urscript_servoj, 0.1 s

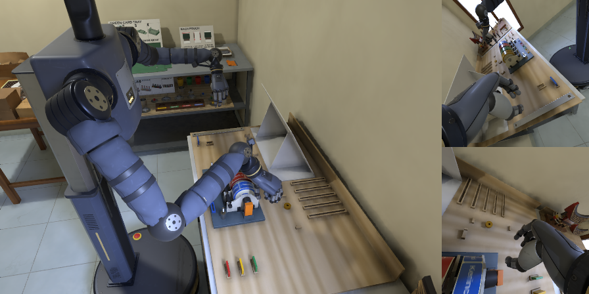R joints 31 24 -52 95 5 -82 68, 553 -131 137, -1 0 -100, 95 -30 -1, 29, tips 15 17 124, 15 77 126, 6 44 74, -10 40 66, -21 39 59. L joints -1 62 0 88 99 -85 -86, 399 440 203, 0 0 -100, -15 99 0, 21, tips 15 -29 125, 24 -65 126, 6 -65 126, -10 -40 66, -21 -39 60. Torso joints 848. Base. Camera 358 -786 891, 4 78 -62, 100 -5 -1
servoj([0.5483, 0.4143, -0.9156, 1.6656, 0.0902, -1.4388, 1.1798]) # right
rq_move(179) # right
set_thumb([0.015, 0.017, 0.124]) # right
set_index([0.015, 0.077, 0.126]) # right
set_middle([0.006, 0.044, 0.074]) # right
set_ring([-0.010, 0.040, 0.066]) # right
set_little([-0.021, 0.039, 0.059]) # right
servoj([-0.0109, 1.0881, 0.0027, 1.5332, 1.7340, -1.4798, -1.4997]) # left
rq_move(199) # left
set_thumb([0.015, -0.029, 0.125]) # left
set_index([0.024, -0.065, 0.126]) # left
set_middle([0.006, -0.065, 0.126]) # left
set_ring([-0.010, -0.040, 0.066]) # left
set_little([-0.021, -0.039, 0.060]) # left
set_torso([0.848])
set_base([0.000, 0.000, 0.0000])

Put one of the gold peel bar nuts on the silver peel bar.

servoj([0.6109, 0.3319, -0.9385, 1.4801, 0.0841, -1.3507, 1.1752]) # right
set_middle([0.006, 0.043, 0.073]) # right
set_ring([-0.010, 0.040, 0.065]) # right
servoj([-0.0096, 1.0876, 0.0020, 1.5318, 1.7344, -1.4806, -1.5002]) # left
set_little([-0.021, -0.039, 0.059]) # left
set_base([0.000, 0.000, -0.0001])
